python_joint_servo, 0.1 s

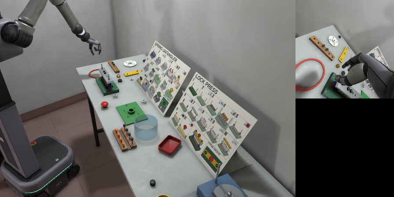R joints 141 6 -3 116 76 25 -52, 494 -249 171, -6 -7 -100, 79 -61 -1, 15, tips 13 20 105, 13 59 105, 5 37 62, -8 34 55. Torso joints 811. Base. Camera -580 -1465 887, 66 49 -57, 59 -81 -2
arm.servo_j([2.459, 0.097, -0.048, 2.021, 1.330, 0.435, -0.906])
arm.gripper.move(0.015)
arm.move_thumb(0.013, 0.020, 0.105)
arm.move_index(0.013, 0.059, 0.105)
arm.move_middle(0.005, 0.037, 0.062)
arm.move_ring(-0.008, 0.034, 0.055)
torso.move(0.811)
base.move(0.000, 0.000, 0.000)

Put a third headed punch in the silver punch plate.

arm.servo_j([2.464, 0.105, -0.052, 2.031, 1.311, 0.435, -0.893])
arm.move_index(0.013, 0.058, 0.105)
arm.move_middle(0.005, 0.036, 0.062)
base.move(0.011, 0.017, 0.000)
